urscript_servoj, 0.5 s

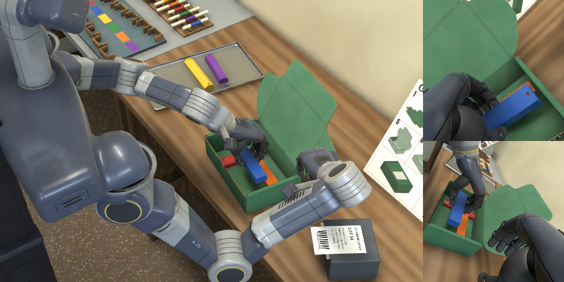R joints 29 42 -1 86 62 -116 -62, 492 -248 183, 10 24 -97, 36 90 26, 39, tips 15 20 124, 21 74 125, 4 74 126, -13 75 122, -27 77 110. L joints 10 56 -77 96 22 -88 64, 474 -52 98, 0 0 -100, -98 19 0, 25, tips 15 -28 124, 21 -68 125, 5 -68 125, -13 -67 122, -27 -65 109. Torso joints 594. Base. Camera -173 -942 1259, 37 61 -70, 84 -54 -3
servoj([0.5098, 0.7283, -0.0255, 1.4965, 1.0756, -2.0192, -1.0784]) # right
rq_move(150) # right
set_thumb([0.015, 0.020, 0.124]) # right
set_index([0.021, 0.074, 0.125]) # right
set_middle([0.004, 0.074, 0.126]) # right
set_ring([-0.013, 0.075, 0.122]) # right
set_little([-0.027, 0.077, 0.110]) # right
servoj([0.1672, 0.9748, -1.3481, 1.6786, 0.3849, -1.5418, 1.1138]) # left
rq_move(190) # left
set_thumb([0.015, -0.028, 0.124]) # left
set_index([0.021, -0.068, 0.125]) # left
set_middle([0.005, -0.068, 0.125]) # left
set_ring([-0.013, -0.067, 0.122]) # left
set_little([-0.027, -0.065, 0.109]) # left
set_torso([0.594])
set_base([0.000, 0.000, 0.0000])

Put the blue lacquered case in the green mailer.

set_thumb([0.015, 0.019, 0.124]) # right
set_index([0.021, 0.073, 0.125]) # right
set_middle([0.004, 0.075, 0.126]) # right
servoj([0.1841, 0.9303, -1.3816, 1.6585, 0.3420, -1.4951, 1.1167]) # left
rq_move(228) # left
set_thumb([0.016, -0.048, 0.117]) # left
set_index([0.021, -0.056, 0.122]) # left
set_middle([0.005, -0.062, 0.123]) # left
set_ring([-0.012, -0.065, 0.121]) # left
set_little([-0.027, -0.066, 0.109]) # left
set_base([0.000, 0.000, 0.0002])
